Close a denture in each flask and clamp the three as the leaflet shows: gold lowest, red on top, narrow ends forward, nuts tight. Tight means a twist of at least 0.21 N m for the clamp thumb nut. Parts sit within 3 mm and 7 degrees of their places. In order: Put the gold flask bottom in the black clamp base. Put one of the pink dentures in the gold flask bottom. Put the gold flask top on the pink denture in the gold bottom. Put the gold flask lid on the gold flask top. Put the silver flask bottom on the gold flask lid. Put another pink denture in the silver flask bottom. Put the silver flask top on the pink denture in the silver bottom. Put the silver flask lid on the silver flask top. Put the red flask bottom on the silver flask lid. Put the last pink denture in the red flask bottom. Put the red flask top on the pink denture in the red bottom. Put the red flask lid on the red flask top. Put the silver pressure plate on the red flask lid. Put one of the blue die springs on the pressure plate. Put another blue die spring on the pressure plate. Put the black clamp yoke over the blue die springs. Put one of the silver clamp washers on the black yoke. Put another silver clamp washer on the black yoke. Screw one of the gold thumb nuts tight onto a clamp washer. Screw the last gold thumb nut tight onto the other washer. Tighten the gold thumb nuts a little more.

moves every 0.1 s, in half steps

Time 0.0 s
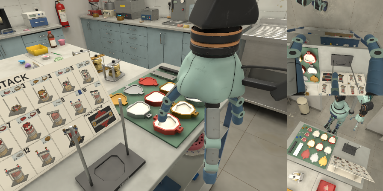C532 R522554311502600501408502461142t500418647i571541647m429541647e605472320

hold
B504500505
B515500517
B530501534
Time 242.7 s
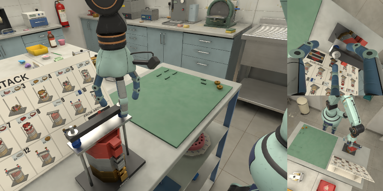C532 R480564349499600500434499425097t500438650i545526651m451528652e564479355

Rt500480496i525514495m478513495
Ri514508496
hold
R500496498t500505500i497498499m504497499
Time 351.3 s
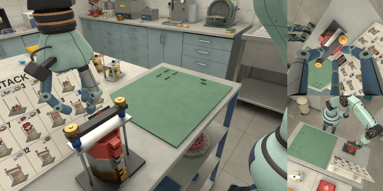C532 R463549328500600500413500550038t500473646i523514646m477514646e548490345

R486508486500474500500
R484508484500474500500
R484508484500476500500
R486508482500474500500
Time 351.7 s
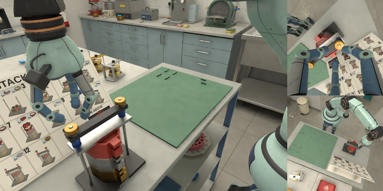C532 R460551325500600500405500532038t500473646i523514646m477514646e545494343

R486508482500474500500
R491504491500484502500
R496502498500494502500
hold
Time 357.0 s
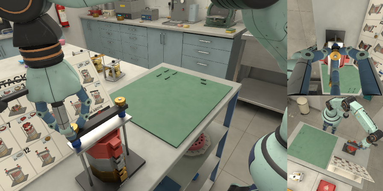C532 R458560322501600500463500593022t500482646i517509645m483511646e542497342

R502498500500510500500t501519491i475495487m516477486
R504498500500510500500
R504498500500510500500
R504500500500510500500
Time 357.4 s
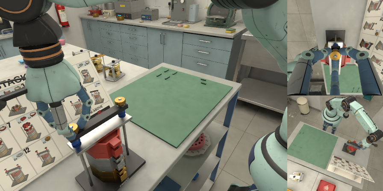C532 R458560322501600500468500595023t500482646i516510645m482510646e542497342

R502500500500508500500
R501498504500508500500t501516491i475492487m521494490
R501498508500510500500t501515491i476489486m515509497
R503500510502510500500i476484483m508516503
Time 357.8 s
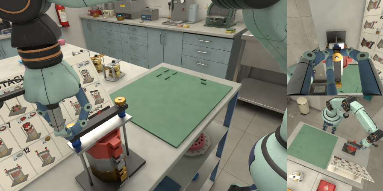C532 R458560321500600499475501597017t500487645i516513646m489489637e542497341

R503500510502508500500t501514492i477483484m508517503
R503500510500510500500t501514492i479484486m509519503
R503500510500516500500t501513492i479483485m510521503
R503500510500522500500t501513492i479482485m511522503
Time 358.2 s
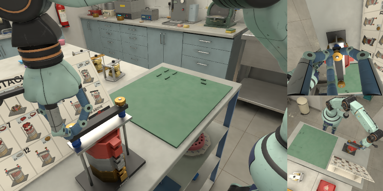C532 R458560321500600500484500599016t500487644i518511646m489490638e543496341

R503500510500524500500t501513493i478482484m511523503
R501500512502524500500
R501500512502524500500t501512493i476482483m512522502
R501502510500524500500t501512493i475483482m512522501
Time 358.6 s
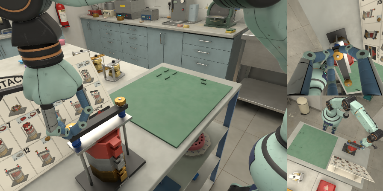C532 R458559320500600500502500600014t500488644i520502644m489493639e543496341

R501502512500524500500t501512493i472483480
R500504514502524500500t500514493i477499491m515503494
R498504516502524500500i485504496
R498504516500524498500m515501494
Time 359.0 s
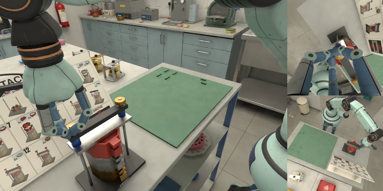C532 R458559320500600500520500598006t500490644i509492638m491496639e543496341

R498506516500524498500t500514492i485504495
R498506518502524500500t500515492i484504495m515501494
R500506518502518500500
R500506516502514498500
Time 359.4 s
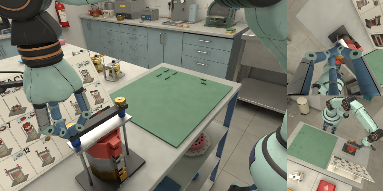C532 R458559320500600500533501594006t500490645i509491639m492496639e543496341

R498506516500510498500t500516491i483505494m515500494
R498506516500510500500
R500506518502510500500
R500506516502510498500m515500493
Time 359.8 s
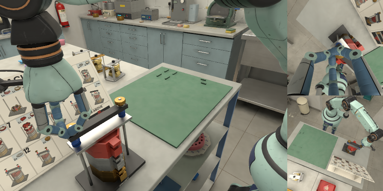C532 R458559320500600499539501592006t500490645i509491639m492496640e543496341

R500506516502510498500t500517491
R500508518502510500500
R500506518502508500500i483505493
R500506518502510498500
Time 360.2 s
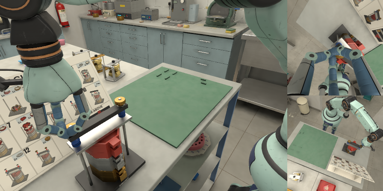C532 R458559320499600500544501590005t500490645i509491639m492496640e543496341

R500506518500510498500m516499493
R502506518500510498500i482504493
R502506518502510498500
R502506518502510498500t500497501i499514507m498509506
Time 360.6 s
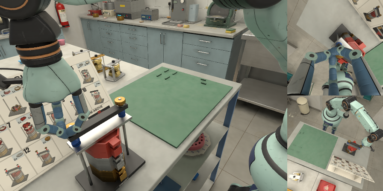C532 R458559320500600499550501587006t500490646i509490640m493496640e543497341

R502508518502510498500m499509506
R502508518502510498500i498514507
R502508516502510498500i497514506m501508505
R500500504500500500500i496514505m501508504
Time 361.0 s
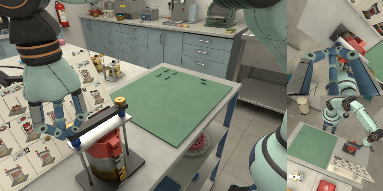C532 R458559320500600499555501584010t500484648i509489642m493496643e543497341

Ri495513505m502507504
Rm503505503
Rt500510496i489508498m508502497
Rt500518491i480503490m517497490
Rt500523488i474500485m522494484
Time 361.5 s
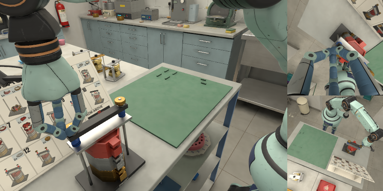C532 R458558320500600499553501585006t500486647i509490643m495496644e543497341

R501502508t500518491i478502490m517497490
R501498506t500514493i482504493m513499493
R501494506t500512494i484505495m510500495
R501490506t500503499i497512503m498506503
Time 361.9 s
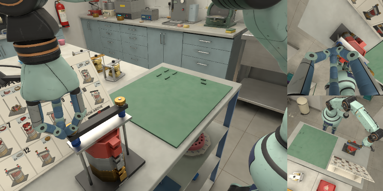C532 R458557320500600499553501585004t500487647i508492644m496497644e542497341

R501484506t500507499i495511503m501505503
R501482506
R502484502t500507499m502501501
R500488500t500504498i494500498m504498498
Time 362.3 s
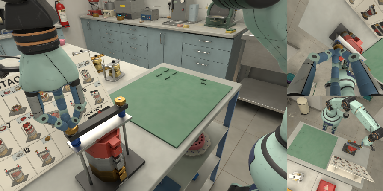C532 R458554321500600499553501585000t500491648i507502648m494504648e542497341

R500492500t500507496i490496495m509495495
Rt500509495i487494493m512493493
Ri488495493m511493494
Rt500508496m510494494
Ri489496494
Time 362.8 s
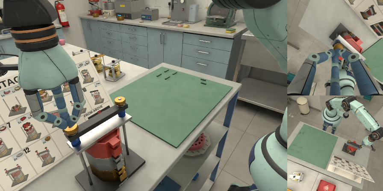C532 R458553321500600499553501585000t500492647i507502648m495503647e542497341

R500500502500490500500t500504497i493498495m506497495
R500500504500476500500t500493499i504504498m494503498
R500500504500468500500t500484499i514510499m484509499
R498500504500466500500t500483500i516511500m482510500
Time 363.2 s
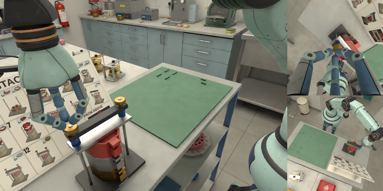C532 R458553321500600499540501592008t500486646i510504646m491505645e542497341

R498500504500468500500
R500500504500468500500
R500500504500468500500t500498500i503502500
R500500504500468500500
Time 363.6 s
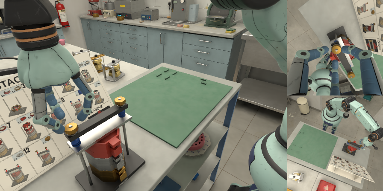C532 R458553322500600499513501599037t500473646i523513647m477513646e542497341

R500500504502468500500
R499500506502468500500
R500500504500468500500
R500500504500468500500
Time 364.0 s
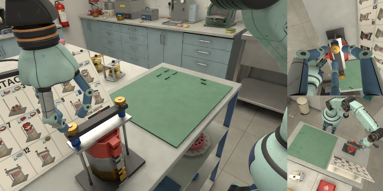C532 R457553323500600500491500600038t500473646i523513646m476513646e542497342

R500500504500468500500
R500500504500468500500
R500500504500478500500
R500500502500490500500
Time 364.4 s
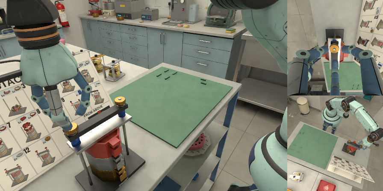C532 R457553324500600500470500595038t500473646i523513646m476513646e542497342

hold
hold
R502508496
R503518494
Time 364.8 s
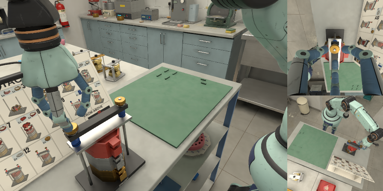C532 R458554324500600500469500595038t500473646i523513646m476513646e542497342

R501526494
R500528498
R500524500
R500514500
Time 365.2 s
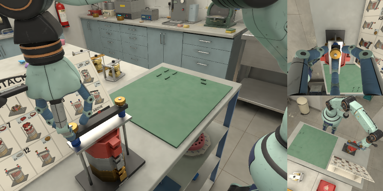C532 R458560323500600500469500595038t500473646i523513646m476513646e542497342

hold
hold
hold
R498500500t500504500i496498500m504498500
R498500502
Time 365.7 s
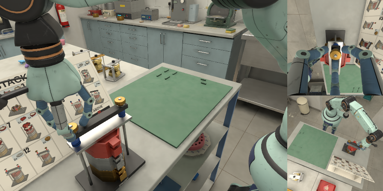C532 R458560323500600500469500595037t500474646i523513646m477513646e542497342

Rt500504500i496498500
Rt500504500i496498500m504498500
R500500500500502500500t500504500i496498500m504498500
Rt500504500i496498500m504498500
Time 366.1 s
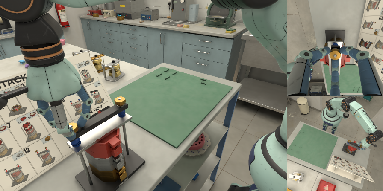C532 R457560323500600500470500595027t500479647i518511647m482511647e542497342

R500500500500504498500t500499500i500500499m504498500
R500500500500508500500t500507497i491495496m508495496
R500502500500510500500t500514493i482490490m517490490
R500500500500512500500t500515493i482490490m517490490
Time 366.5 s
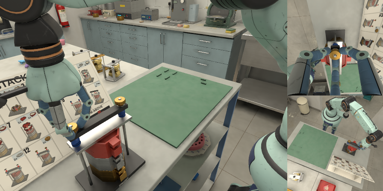C532 R457560323500600500475500597023t500480646i517509646m484510646e542497342

R500500500500514500500i483491491m515490491
R500498500500514500500t500513494
R500498498500512500500t500515494i480491490m516488490
R498500498500512500500t500517492i478490488m518486488
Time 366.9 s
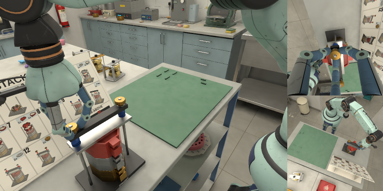C532 R458560323501600500484500599023t500480646i518508646m485511646e542497342

R498500500500510500500t500518491i475489486m520484486
R500500500500508500500
R498500500500506500500m520483486
R498498500500504500500i475490486
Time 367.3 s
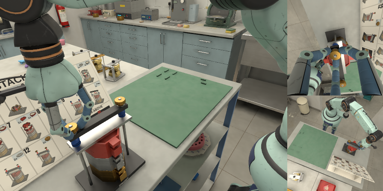C532 R457560323501600500490500599023t500481646i518508646m485511646e542497342

R500498500500504500500
R500500500500500500500
Ri474491486m519482486
hold
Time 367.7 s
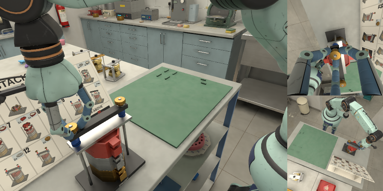C532 R458560323501600500490500599023t500481646i518508646m484511646e542497342

hold
hold
R500500500500508500500
R500500500500516500500
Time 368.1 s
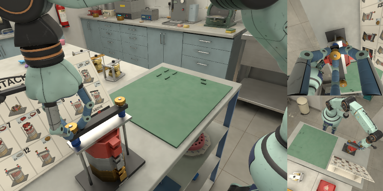C532 R458560323500600500493500600023t500481646i518508646m484510646e542497342

R500500500500512500500i474492486
hold
hold
R500500500500506500500
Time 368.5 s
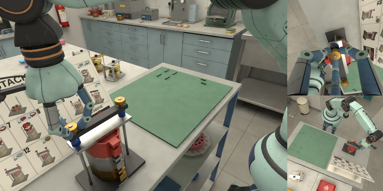C532 R458560323500600500497500600023t500481646i518508646m484510646e542497342

R500500500500512500500i473493486m519482486
hold
hold
R500500500500506500500
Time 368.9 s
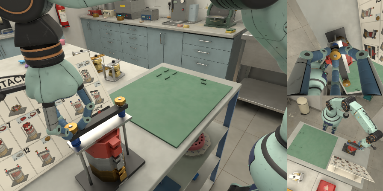C532 R458560323500600500501500600023t500481646i518508646m484510646e542497342

R500500500500512500500i473494486m519481486
hold
hold
R500500500500506500500
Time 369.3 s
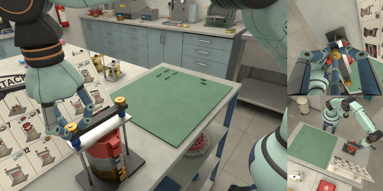C532 R457560323500600500506500600022t500481646i518509646m484509646e542497342

R500500500500510500500
R500500500500508500500i472494485
hold
hold
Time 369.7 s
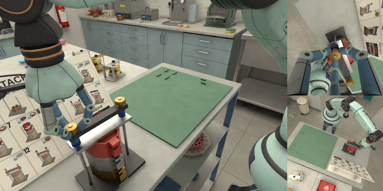C532 R457560323500600500510500600022t500481646i517509646m483509646e542497342

R500500500500512500500
R500500500500518500500
R500500500500514500500
hold
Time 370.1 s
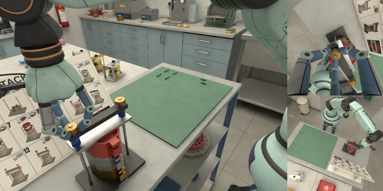C532 R457560323500600500518500598022t500481646i517509646m483509646e542497342

hold
R500500500500510500500
R500500500500518500500
hold
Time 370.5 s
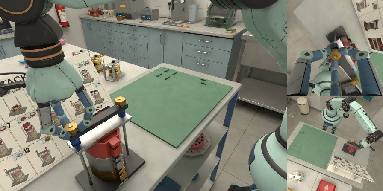C532 R457560323500600500525500597022t500481646i517509646m483509646e542497342

hold
Rt501517491i472495485m521484485
hold
R500500500500504500500
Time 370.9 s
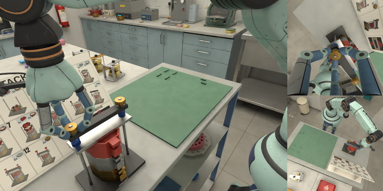C532 R457560323500600500525500597022t500481646i517510646m483509646e542497342

R502500500500512500500
R502500500500518500500
hold
R500500500500506498500
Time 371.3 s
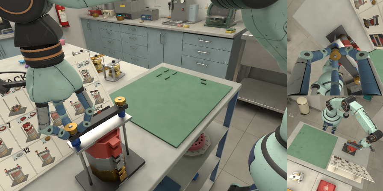C532 R457560323500600500533500594022t500481646i517510646m483509646e542497342

hold
R502500500500502500500
hold
hold
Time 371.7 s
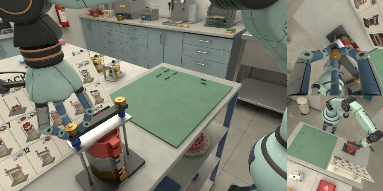C532 R457560323501600500534500594022t500481645i517510646m483509646e542497342

R502500500500510500500
R502500500500518500500
R502500500500514500500
hold
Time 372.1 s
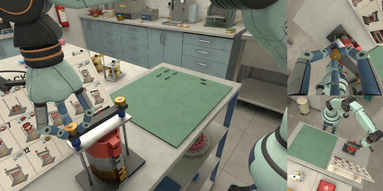C532 R457560323500600500541500591022t500481645i517510646m483509646e542497342

Rt501516492m522485485
hold
hold
R500500500500510500500
R500500500500516500500
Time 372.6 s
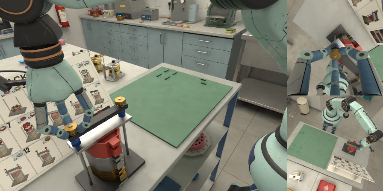C532 R457560323500600500543500590022t500481645i517510646m483510646e542497342

R502500502500512500500
R502500502500506500500
hold
hold
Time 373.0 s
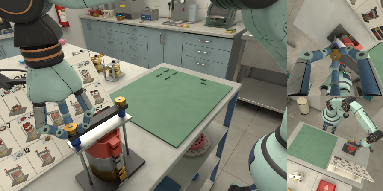C532 R457560323500600500547500588022t500481645i517510646m484510646e542497342

R500500500500510500500
R500500502500518500500
hold
hold
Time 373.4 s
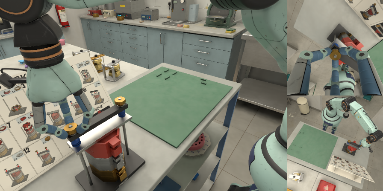C532 R457560323500600500554500584022t500481645i517510646m484510646e542497342

hold
R500498502t500508497i486496494m512492494
R502496502t500501500i499500500m501500500
Rt500498500i502501500m498501500
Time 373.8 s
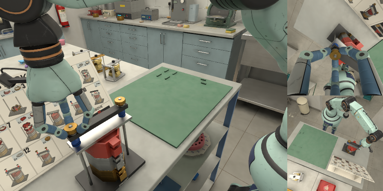C532 R457560323500600500554500584024t500480646i518509646m483510646e542497342

R500494502t500496500i503503500m497502500
R500486500500502500500t500495499i504504499m495503499
R502480498500500500500t500494500i504503500m494503500
R504472500500488500500t500497500m496502500
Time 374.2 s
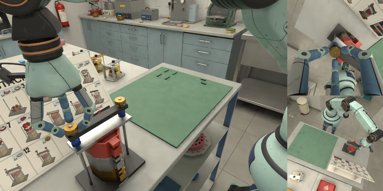C532 R458557323500600500554500584035t500475646i522512646m479513646e542497342

R505468505500476500500m498501501
R516474518500472500500
R526480531500472500500
R543486544500472500500
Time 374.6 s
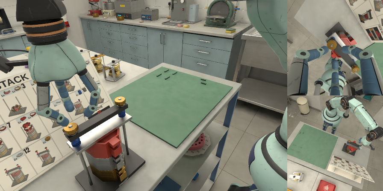C532 R461552327500600500537500593038t500473646i523513646m476514647e546493344

R554492553500472500500
R557496561500472500500
R557500561500470498500
R551504557500470498500
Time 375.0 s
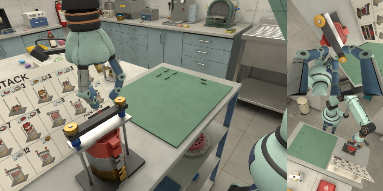C532 R473551339500600500515500599038t500473646i523513646m476514647e559482351

R546506548500472500500
R534506534500472500500
R521504525500474498500
R507502511500484498500
